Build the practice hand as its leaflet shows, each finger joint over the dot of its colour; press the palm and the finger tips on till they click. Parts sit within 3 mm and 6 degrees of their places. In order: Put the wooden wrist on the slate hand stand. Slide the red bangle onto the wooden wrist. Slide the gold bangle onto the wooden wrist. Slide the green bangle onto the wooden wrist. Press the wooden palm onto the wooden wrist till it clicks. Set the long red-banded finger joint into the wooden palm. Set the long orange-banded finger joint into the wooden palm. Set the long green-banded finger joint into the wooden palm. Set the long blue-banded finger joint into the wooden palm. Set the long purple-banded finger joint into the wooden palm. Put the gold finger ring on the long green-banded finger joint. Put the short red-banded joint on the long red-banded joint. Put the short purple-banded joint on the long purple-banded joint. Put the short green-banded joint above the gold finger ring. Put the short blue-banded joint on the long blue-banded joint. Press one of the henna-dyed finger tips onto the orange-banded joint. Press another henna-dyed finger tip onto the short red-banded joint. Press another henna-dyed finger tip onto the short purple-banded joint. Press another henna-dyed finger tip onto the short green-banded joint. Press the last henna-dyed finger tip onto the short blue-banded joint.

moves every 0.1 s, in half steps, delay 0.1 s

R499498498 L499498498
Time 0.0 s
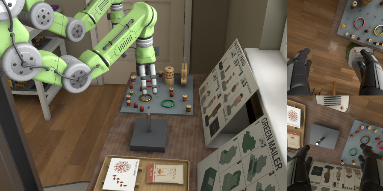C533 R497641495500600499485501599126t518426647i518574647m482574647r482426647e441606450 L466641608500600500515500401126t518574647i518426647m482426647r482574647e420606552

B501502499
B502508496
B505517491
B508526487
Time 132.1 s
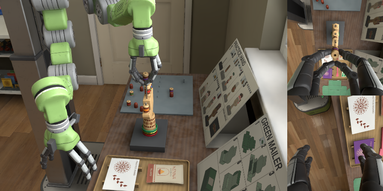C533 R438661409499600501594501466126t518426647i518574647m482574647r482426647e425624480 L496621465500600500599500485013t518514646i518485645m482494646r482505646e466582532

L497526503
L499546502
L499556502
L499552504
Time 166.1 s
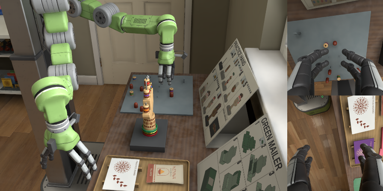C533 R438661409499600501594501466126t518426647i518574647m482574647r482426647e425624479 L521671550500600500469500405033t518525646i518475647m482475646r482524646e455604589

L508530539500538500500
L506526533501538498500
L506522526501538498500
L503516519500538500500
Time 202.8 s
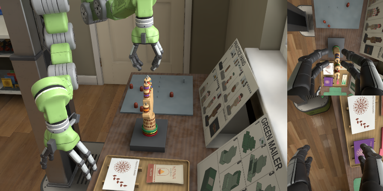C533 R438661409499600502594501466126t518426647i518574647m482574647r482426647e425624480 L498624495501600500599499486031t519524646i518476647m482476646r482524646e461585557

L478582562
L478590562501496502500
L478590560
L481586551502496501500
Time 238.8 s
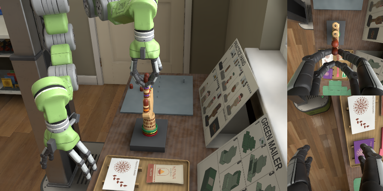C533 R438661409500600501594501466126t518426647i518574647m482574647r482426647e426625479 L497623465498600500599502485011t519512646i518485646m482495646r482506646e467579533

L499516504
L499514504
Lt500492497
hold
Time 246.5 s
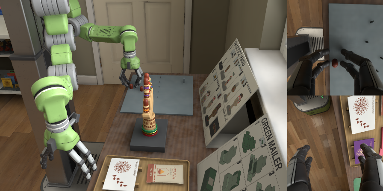C533 R438661409500600501594501466126t518426647i518574647m482574647r482426647e426624479 L479688576500600501599500485025t519520647i518479646m482479647r482521647e413623615

Lt500495500i500505500m500505500r500495500
Lt500495500i500505500m500505500r500495500
Lt500495500m500505500r500495500
Lt500495500i500505500m500500499r500500499
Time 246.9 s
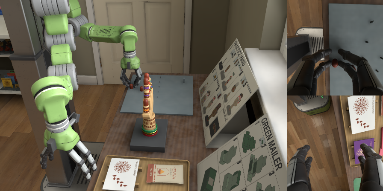C533 R438661409500600501594501466126t518426647i518574647m482574647r482426647e426624479 L479688576500600501599500485012t519513647i518485646m482484647r482515647e413623615

Lt500495500i500505500m500500499r500500499
Lt500495500i500505500
Lt500495500i500505500
Li500505500
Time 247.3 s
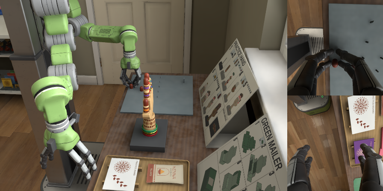C533 R438661409500600501594501466126t518426647i518574647m482574647r482426647e426624479 L479688576500600500599500485001t519507647i518491647m482484647r482516647e413623615

Lt500498499i500503499m500503499r500497499
Lt500495497i500507496m500508497r500492497
Lt500493496i500509495m500510496r500489496
Li500510495m500510496
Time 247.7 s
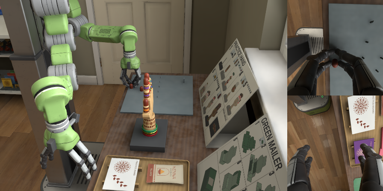C533 R438661409500600501594501466126t518426647i518574647m482574647r482426647e426624479 L479688576500600501599500485000t519505647i518493647m482485646r482515646e413623615

Lm500510497
hold
hold
L499492502
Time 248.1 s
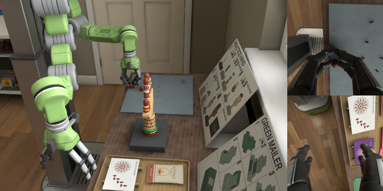C533 R438661409500600501594501466126t518426647i518574647m482574647r482426647e426624479 L479688576500600501599500485000t519505646i518493646m482485646r482514646e413623615

L500480500
L502466494
L505454483
L510444461
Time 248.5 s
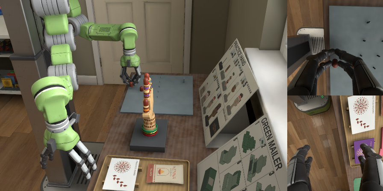C533 R438661409500600501594501466126t518426647i518574647m482574647r482426647e426624479 L479683575500600500599500485000t519505646i518493646m482486646r482514646e413622615

L515438442
L520438425
L522440415
L523442413
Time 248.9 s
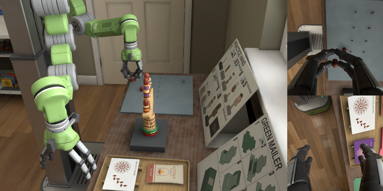C533 R438661409500600501594501466126t518426647i518574647m482574647r482426647e426624479 L482671563500600501599500485000t519505646i518493646m482486646r482514646e424620611

L523442413
L523444413
L523446413
L523446413
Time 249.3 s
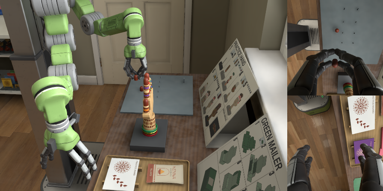C533 R438661409499600501594501466126t518426647i518574647m482574647r482426647e426625479 L486660546500600501599500485000t519505646i518493646m482486646r482514646e438616599

Re500498500 L523444413e552474427
L523442413
L520442414
L520438416
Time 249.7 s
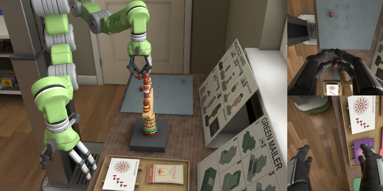C533 R438661409499600501594501466126t518426647i518574647m482574647r482426647e426624479 L492647524500600501599501485000t519505646i518493646m482486646r482514646e450609582

L517434420
L514430423
L511428426
L512428431e524432440
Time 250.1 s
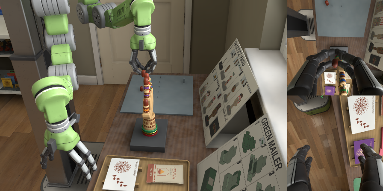C533 R438661409499600501594501466126t518426647i518574647m482574647r482426647e425624480 L496633505499600502599501485000t519505646i518493646m482486646r482514646e458596566

L511434435e520434445
Re500500500 L508446444e519448451
L506462452e515470457
L505490464e512494468
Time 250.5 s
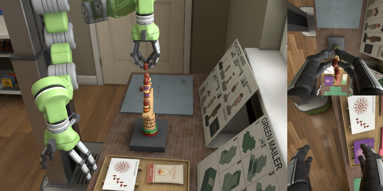C533 R438661409499600501594501466126t518426647i518574647m482574647r482426647e425624480 L498618491499600501599501485000t519505646i518493646m482486646r482514646e463581553

L506512477e507514479
L503518490e504518491
L501512498e501510498
L499506502e499506502
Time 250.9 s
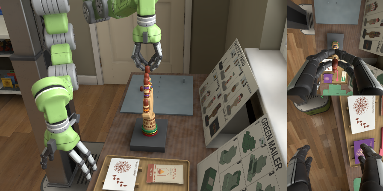C533 R438661409499600501594501466126t518426647i518574647m482574647r482426647e425624480 L499619484500600501599501485000t519505646i518493646m482486646r482514646e465581548

Le499504502
hold
hold
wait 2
L497498503
